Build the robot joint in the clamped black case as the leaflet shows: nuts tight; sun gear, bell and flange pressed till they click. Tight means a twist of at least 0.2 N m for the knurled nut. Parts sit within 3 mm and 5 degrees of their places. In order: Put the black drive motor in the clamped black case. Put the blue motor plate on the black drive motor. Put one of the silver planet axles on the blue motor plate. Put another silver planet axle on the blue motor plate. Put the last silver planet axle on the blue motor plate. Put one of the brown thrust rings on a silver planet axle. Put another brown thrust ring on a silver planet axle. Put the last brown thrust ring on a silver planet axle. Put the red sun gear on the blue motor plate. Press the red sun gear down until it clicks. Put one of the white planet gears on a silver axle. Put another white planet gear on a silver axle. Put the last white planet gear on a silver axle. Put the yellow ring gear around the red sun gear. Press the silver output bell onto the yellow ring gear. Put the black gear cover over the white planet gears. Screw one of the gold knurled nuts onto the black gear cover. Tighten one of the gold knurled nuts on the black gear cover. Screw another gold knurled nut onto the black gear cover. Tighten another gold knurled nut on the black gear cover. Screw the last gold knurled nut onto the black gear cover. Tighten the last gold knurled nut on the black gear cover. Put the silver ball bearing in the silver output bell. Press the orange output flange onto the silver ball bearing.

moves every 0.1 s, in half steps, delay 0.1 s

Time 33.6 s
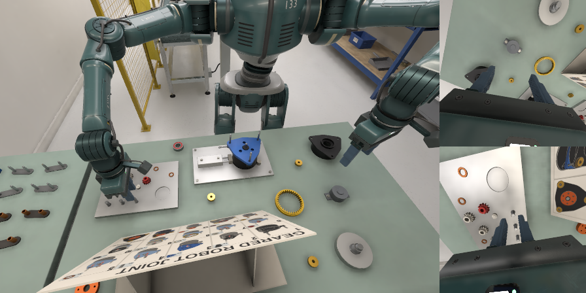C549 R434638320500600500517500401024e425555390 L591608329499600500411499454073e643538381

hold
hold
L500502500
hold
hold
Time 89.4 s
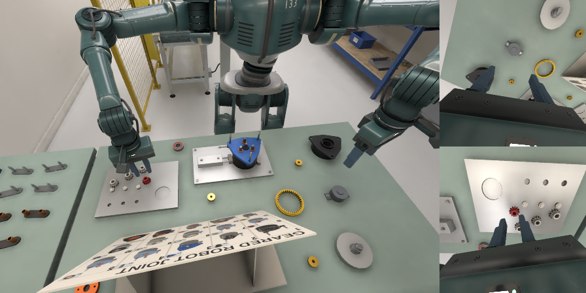C549 R438638339501600500407501462027e414553404 L591608329500600500412500453073e644538381

hold
hold
R501512497
R501524497
R499530498e508502487
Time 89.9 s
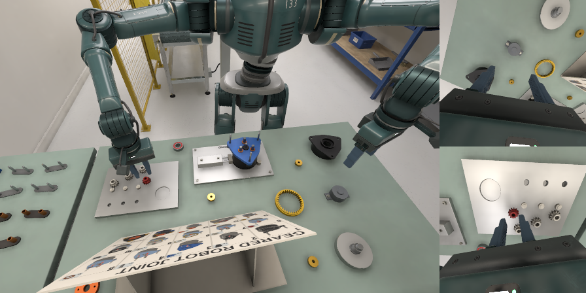C549 R438639338500600500407500462027e415554404 L591608329500600500412500453073e643538381

R499532498500502500500e508502487
R499526498e504510492
R500516500
R500506500
R502502499
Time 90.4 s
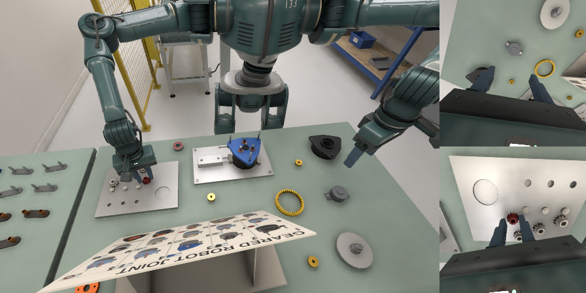C549 R438646338500600500407500463027e416556401 L591608329500600500412500453073e643538381

R502500499500500500482
R500500500
hold
hold
hold
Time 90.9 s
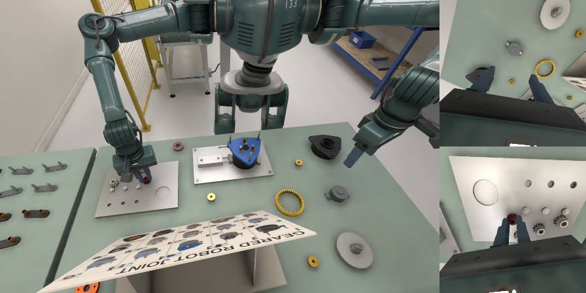C549 R438646338500600500407500463016e416556401 L591608329500600500412500453073e643538381

hold
R500488500
R501474502
R508460502
R518452505
R542452513500498500500
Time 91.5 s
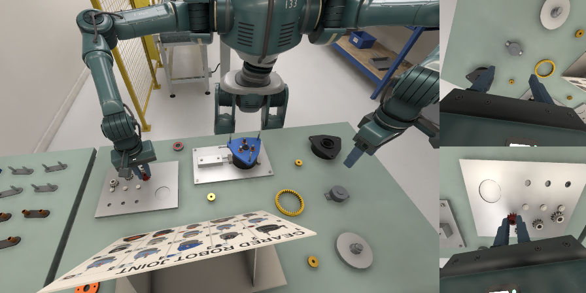C549 R439639338500600500407500463016e415554402 L591608329500600500412500453073e643538381

R567458520
R583462524501498502500
R593464524e515476480
R594464526502496499500e521476474
R594464526e523478473
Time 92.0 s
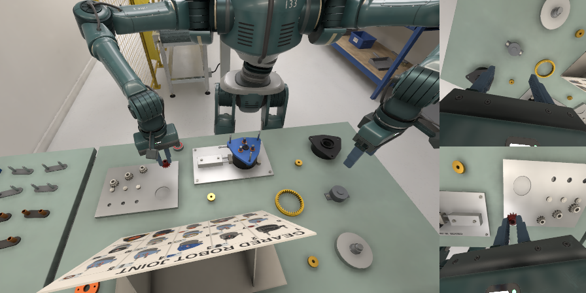C549 R459628344499600500408499461016e417548401 L591608329500600500412500453073e643538381

R594466526e524478472
R596466527500498500500e531474467
R594464526
R594464526500496500500
R597470526
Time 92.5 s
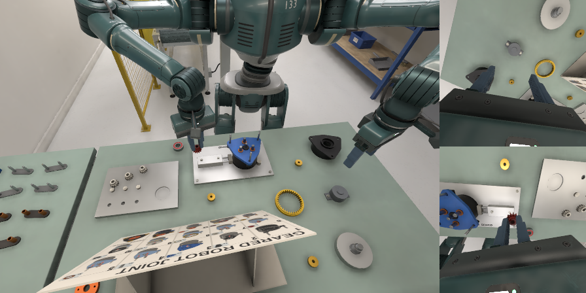C549 R485619351500600500409499459016e424542393 L591608329500600500412500453073e643538381

R596478527
R598486528502498499500
R598494528e572484454
R594500526499496498500
R585508522
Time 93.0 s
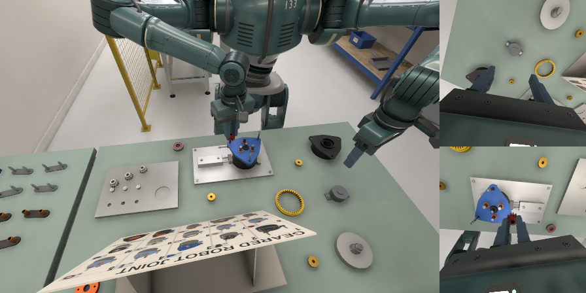C549 R511614358499600500410500457016e441537380 L591608329500600500412500453073e643538381

R559524516
R533534509
R512534504
R503528501
R499516498
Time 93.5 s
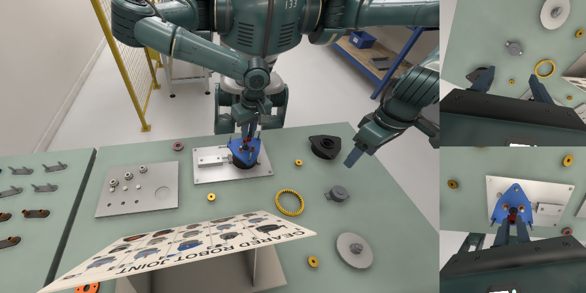C549 R523621361500600500410500456016e453540374 L591608329500600500412500453073e643538381

hold
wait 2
R499502498
R499506498500502500500
R499510498
R500512500500502500500
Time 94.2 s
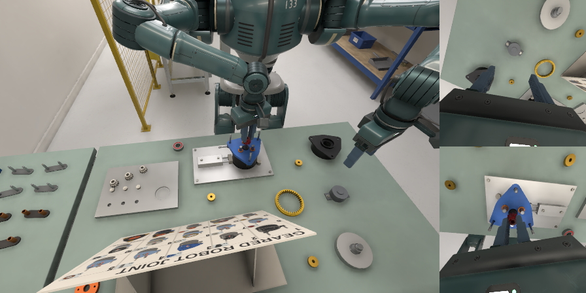C549 R522623361500600500410500457016e453541373 L591608329500600500412500453073e643538381

R500512500
R500512500
R500512500
R500512500
R500510500
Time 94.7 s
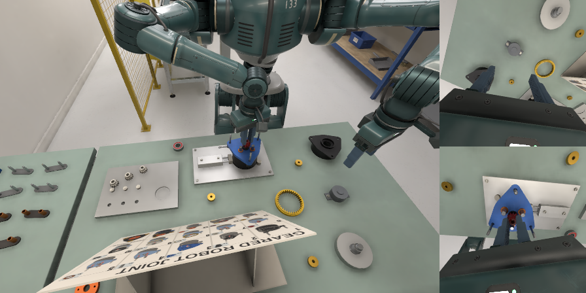C549 R522626361500600500409500458016e453543373 L591608329500600500412500453073e644538381

R500506500
hold
hold
R500500500500500500510
R500500500500500500506
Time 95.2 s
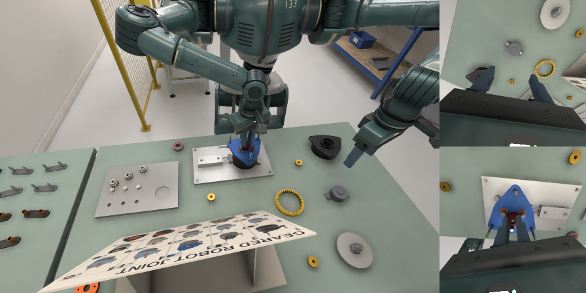C549 R522628361500600500409500458016e454544372 L591608329500600500412500453073e644538381

hold
hold
hold
R500496500
R500490500500500500487
hold
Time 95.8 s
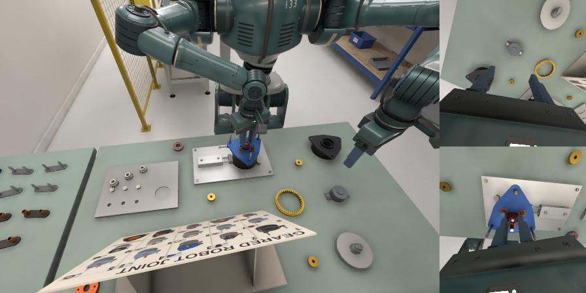C549 R522627361500600500409500458022e454544372 L591608329500600500412500453073e643538381

hold
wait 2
R500502500
R500504500
R500506500
R500508500
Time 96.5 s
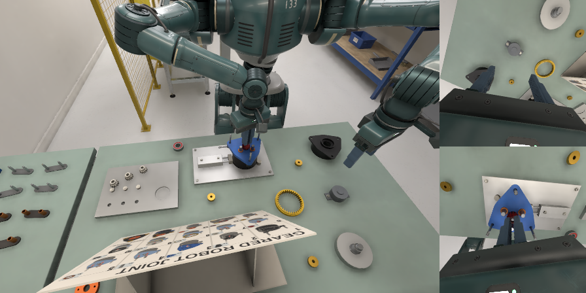C549 R522627361500600500409500458007e453543372 L591608329500600500412500453073e643538381

R500508500
R500506500
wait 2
R500508500
R500512500
R500516500
R500522500
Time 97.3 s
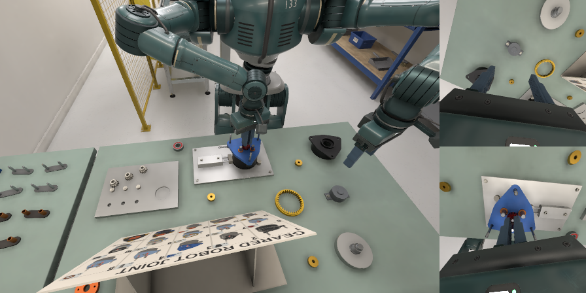C549 R522628361500600499409500458007e454544372 L591608329500600500412500453073e643538381

R500524500
R500524500
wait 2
R500520500
R500516500
R500510500
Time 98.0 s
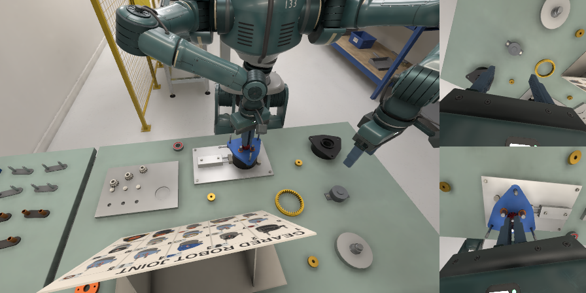C549 R522628361500600499409500458007e454544372 L591608330500600500412500453073e643538381

R500506500
hold
hold
R500492500
R498476501
R487454499e485468513
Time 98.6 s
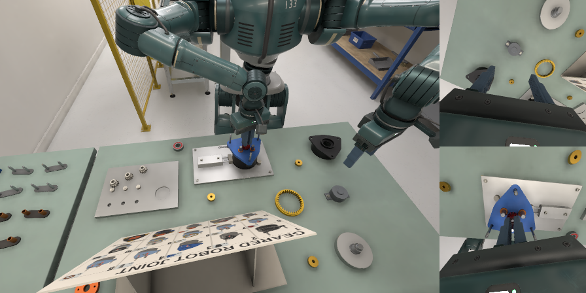C549 R522627361500600500409500458007e453544372 L591608329500600500412500453073e644538381

R469444497500500500520
R436460490
R405486487
R389502485
R387506487
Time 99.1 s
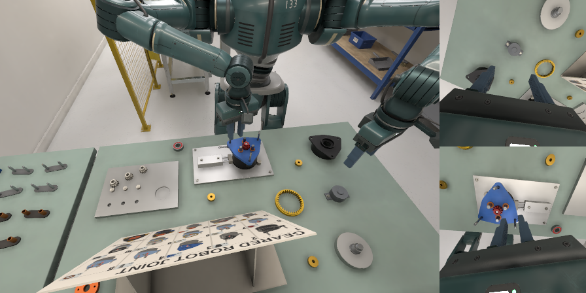C549 R509618359500600500409500458027e441539380 L591608329500600500412500453073e644538381

R389512485e426512562
R392520486e435516561
R392526486e444520560
R390530487e451524557
R392530486e458524555
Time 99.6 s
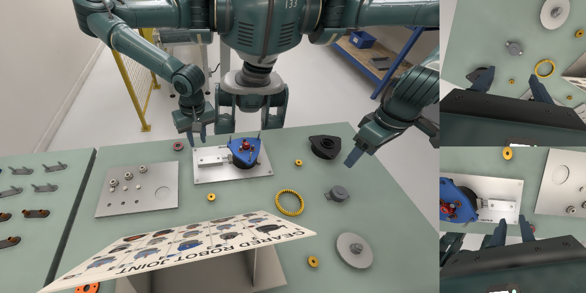C549 R479622356501600500409500457027e421543397 L591608329500600500412500453073e644538381

R395530487e464520553
R393530485
R392530483
R392530486
R397530487
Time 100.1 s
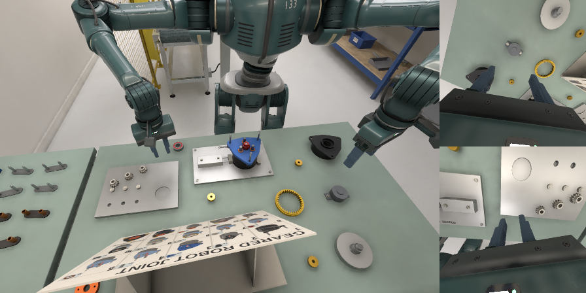C549 R450630352501600500409500458027e411549411 L591608329500600500412500453073e644538381

R426532490
R455532494
R481522496
hold
R500500500
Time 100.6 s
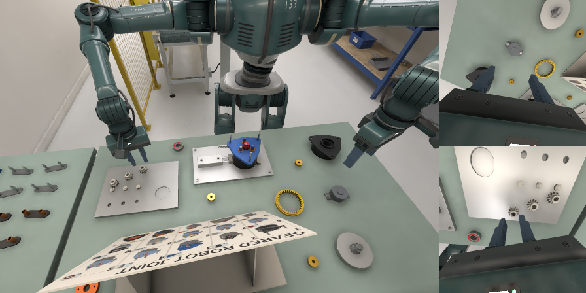C549 R432638350500600500409500458027e409553415 L591608329500600500412500453073e644538381

hold
R500502500
R502514499
R499526498
R499534498
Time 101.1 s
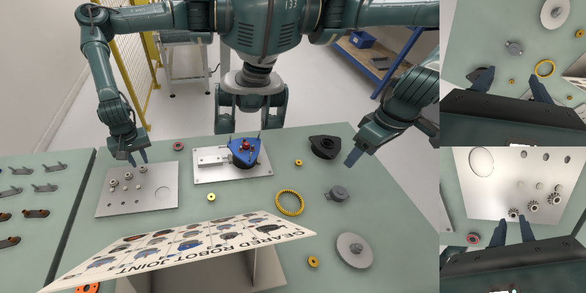C549 R432640350500600500409500458027e409553414 L591608329500600500412500453073e644538381

R499534498
R500526500
R500516500
R500508500
hold
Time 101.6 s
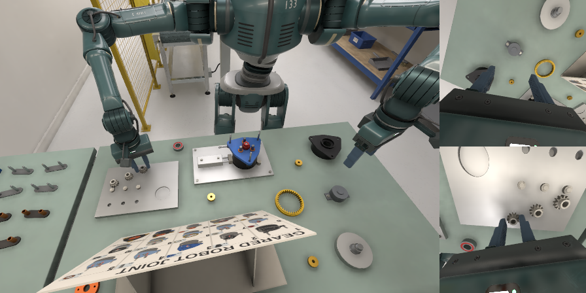C549 R432646349500600500409500458027e410555412 L591608329500600500412500453073e643538381

hold
R500500500500500500481
hold
hold
hold
hold
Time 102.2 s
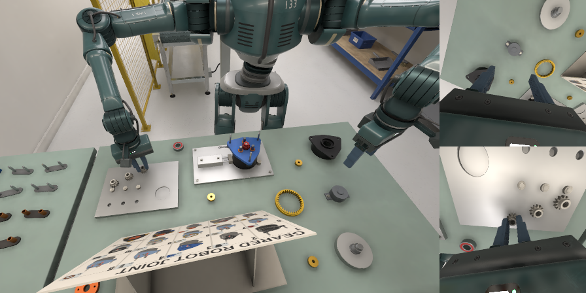C549 R432647349500600500409500458016e410556412 L591608329500600500412500453073e643538381

hold
R500488500
R500474500
R508458502
R522450504
R547452509
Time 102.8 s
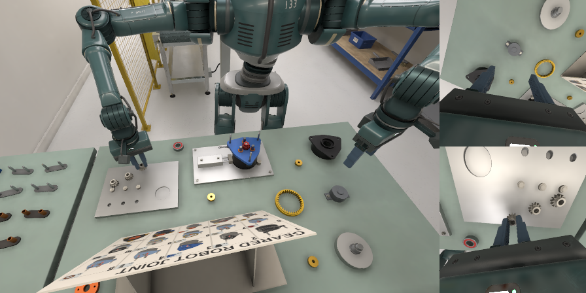C549 R433641349500600499409500457016e410554414 L591608329500600500412500453073e644538381

R573460516
R590464519502498499500
R598464521
R598464521500498500500
R600464520500498500500
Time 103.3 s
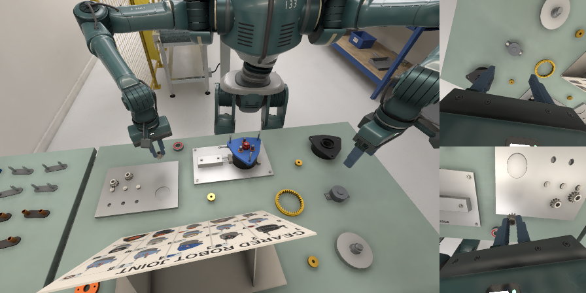C549 R452630353500600500410500457016e411551411 L591608329500600500412500453073e643538381

R601464521e528476455
R599466522502498499500e536474447
R598466521e539472447
R600466520500498500500
R600470520
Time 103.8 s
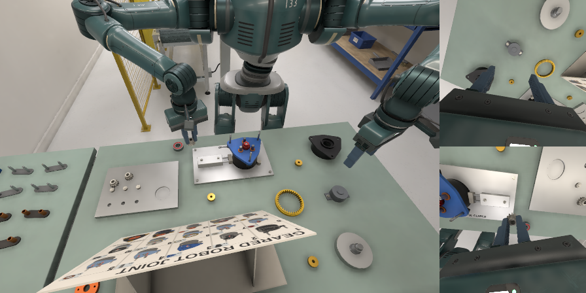C549 R479620359500600500410500455016e419545399 L591608329500600500412500453073e643538381

R600476520
R601486521502498499500
R604494522
R600500520499498498500e580490446
R590508519e578492455
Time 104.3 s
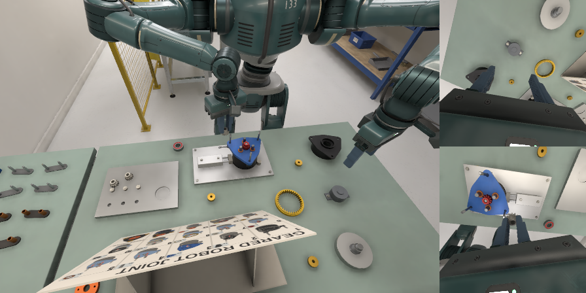C549 R507615364499600500411500454016e437540382 L591608329500600500412500453073e643538381

R564522512
R536534507
R514536503
R503528501
R498516501
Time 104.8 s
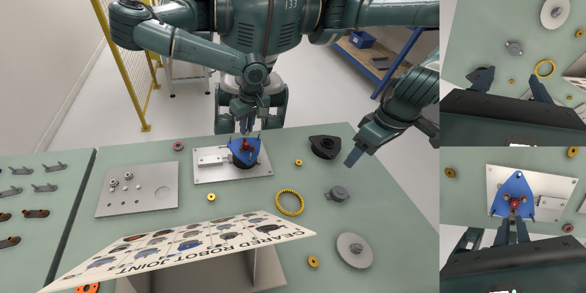C549 R522621368500600500411500454016e451542374 L591608329500600500412500453073e643538381

hold
hold
hold
R499504498
R499508496
R501512497
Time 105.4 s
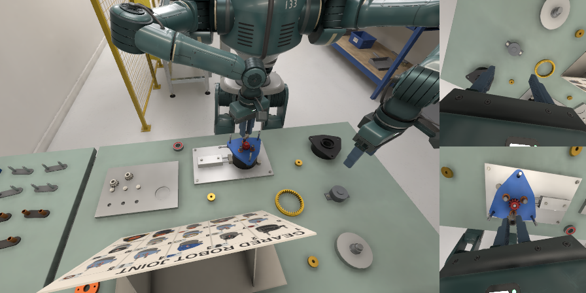C549 R522623368500600500411500454016e451544374 L591608329500600500412500453073e643538381

R500514500
R500516500
R500516500
R500516500
R500514500
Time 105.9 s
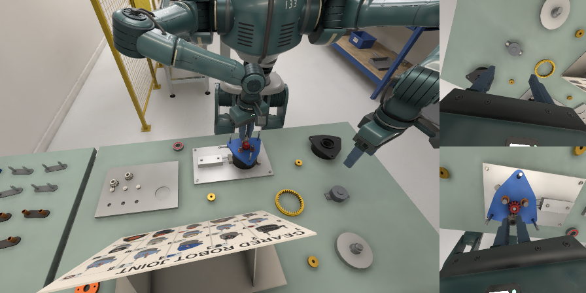C549 R522627367500600500411500454016e451546373 L591608329500600500412500453073e644538381

R500512500
R500510500
hold
hold
R500504500500502500510
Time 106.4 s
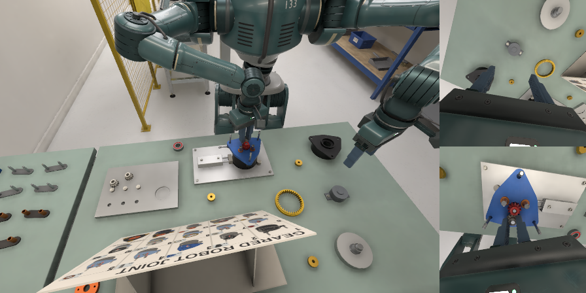C549 R522630367500600499411500454016e452547373 L591608329500600500412500453073e643538381

R500504500500502500506
R500502500
hold
hold
hold
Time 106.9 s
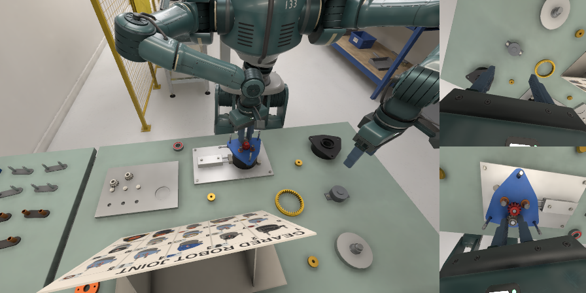C549 R521630367500600500411500454022e452548373 L591608329500600500412500453073e644538381

R500488500
R500472500
R497450499
R487438499500500500505
R456454489
